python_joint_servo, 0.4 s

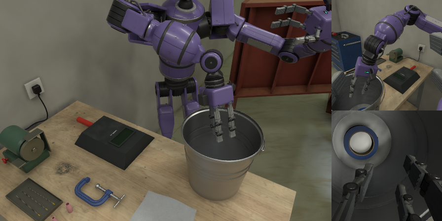R joints 124 53 -107 93 -83 55 -39, 657 -51 243, 36 8 -93, 90 22 37, 46. L joints 60 60 6 85 -41 87 -31, 523 199 535, -3 -100 -8, -97 1 23, 128. Torso joints 519. Camera 1252 -380 833, -78 18 -60, 23 97 -1
right.servo_j([2.159, 0.928, -1.871, 1.628, -1.451, 0.968, -0.676])
right.gripper.move(0.046)
left.servo_j([1.050, 1.047, 0.101, 1.487, -0.715, 1.515, -0.536])
left.gripper.move(0.128)
torso.move(0.519)

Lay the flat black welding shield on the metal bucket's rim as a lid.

right.servo_j([2.277, 1.057, -1.846, 1.738, -1.392, 1.075, -0.651])
right.gripper.move(0.050)
left.servo_j([1.051, 1.048, 0.100, 1.489, -0.716, 1.513, -0.534])
